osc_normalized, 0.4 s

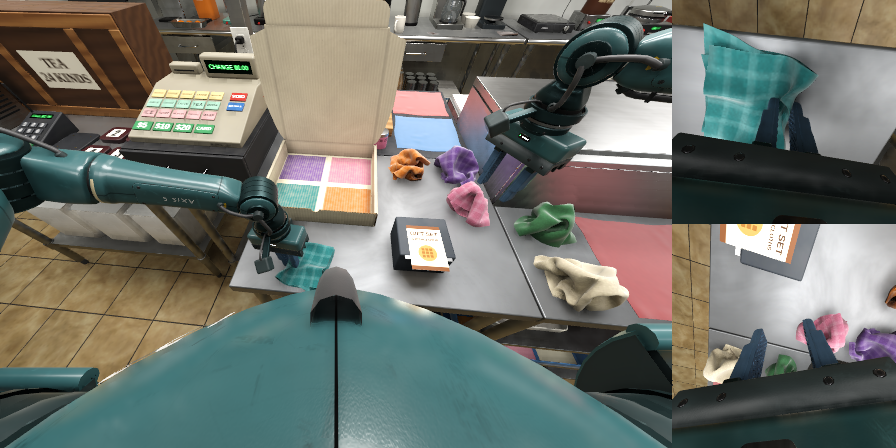R 426 -306 203, 0 0 -100, 91 42 0, 44. L 366 109 15, -2 -10 -99, 24 97 -10, 13. Base. Head 0 52. Camera 104 0 496, 62 0 -79, 0 -100 0

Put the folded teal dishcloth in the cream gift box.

[0.000, 0.000, 0.000, 0.000, 0.000, 0.000, 0.20, -0.011, -0.032, 0.008, -0.004, 0.008, 0.002, 0.93, 0.000, 0.000, 0.000, 0.000, 0.000]
